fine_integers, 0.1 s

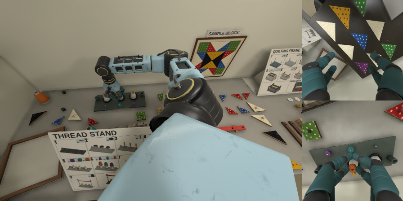R 466 -375 99, 3 -5 -100, 91 41 0, 0, tips 18 -5 130, 19 6 130, -19 14 131, -19 -15 130. L 434 315 313, 0 0 -100, 13 99 0, 80, tips 18 48 131, 19 -48 131, -19 -49 131, -19 48 131. Base. Head -64 52. Camera 86 -67 635, 27 -55 -79, -90 -44 0
46633,-37503,9937,16825,25960,-408,0,1836,-519,12977,1857,557,12978,-1857,1440,13052,-1857,-1506,13042,43416,31548,31314,1992,31334,-15,8043,1815,4818,13077,1857,-4845,13094,-1857,-4852,13099,-1857,4839,13118,0,0,0,-11108,9102

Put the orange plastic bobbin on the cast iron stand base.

49493,-33363,8767,16803,25942,-362,0,1838,406,12518,1857,-1055,12130,-1857,-426,12275,-1857,338,12257,43423,31563,31288,1991,31340,-16,8096,1816,4840,13075,1857,-4843,13088,-1857,-4849,13092,-1857,4836,13109,-6,1,-4,-11105,9103
